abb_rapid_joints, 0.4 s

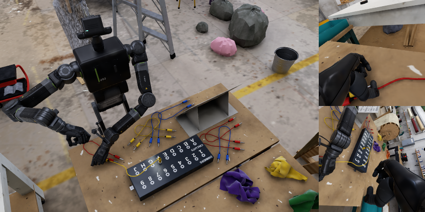R joints 59 74 -40 115 97 -68 -46, 435 -301 334, 41 -10 -91, 26 97 1, 17, tips 17 25 106, 17 69 107, 6 43 74, -10 40 66, -21 39 60. L joints 51 -9 -87 65 48 -37 37, 360 -274 12, -25 -29 -92, -68 74 -4, 16, tips 16 -25 107, 17 -69 108, 6 -44 74, -10 -40 66, -22 -39 60. Torso joints 383. Base. Camera 1170 -218 1365, -57 29 -77, 48 88 -3
T_ROB_R: MoveAbsJ [59.1,74.3,-39.7,114.9,97.4,-68.4,-46.3], vmax, fine, tool0;
T_ROB_R: g_MoveTo 16.6;
T_ROB_R: Set_thumb [16.8,24.7,106.4];
T_ROB_R: Set_index [17.0,69.2,107.5];
T_ROB_R: Set_middle [6.2,43.4,74.3];
T_ROB_R: Set_ring [-9.8,40.4,65.9];
T_ROB_R: Set_little [-20.9,39.0,59.6];
T_ROB_L: MoveAbsJ [50.7,-8.5,-87.5,64.7,48.0,-36.6,36.9], vmax, fine, tool0;
T_ROB_L: g_MoveTo 16.4;
T_ROB_L: Set_thumb [16.4,-25.1,106.6];
T_ROB_L: Set_index [17.0,-69.2,107.6];
T_ROB_L: Set_middle [6.2,-43.7,74.2];
T_ROB_L: Set_ring [-9.7,-39.9,65.7];
T_ROB_L: Set_little [-21.5,-38.9,59.6];
Set_torso [383.5];
Set_base [0.0,0.0,0.0];

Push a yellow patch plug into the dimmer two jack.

T_ROB_R: MoveAbsJ [59.2,74.2,-39.7,114.9,97.4,-68.4,-46.2], vmax, fine, tool0;
T_ROB_R: g_MoveTo 16.8;
T_ROB_R: Set_index [16.6,69.4,107.5];
T_ROB_R: Set_middle [6.2,43.5,74.4];
T_ROB_R: Set_ring [-9.9,40.8,65.6];
T_ROB_R: Set_little [-21.5,39.1,59.0];
T_ROB_L: MoveAbsJ [49.0,-10.7,-88.0,60.9,47.3,-34.6,35.9], vmax, fine, tool0;
T_ROB_L: g_MoveTo 16.1;
T_ROB_L: Set_thumb [16.5,-25.1,106.7];
T_ROB_L: Set_index [17.1,-69.7,107.5];
T_ROB_L: Set_middle [6.2,-43.9,74.5];
T_ROB_L: Set_ring [-10.5,-39.9,65.8];
T_ROB_L: Set_little [-21.4,-39.0,59.6];
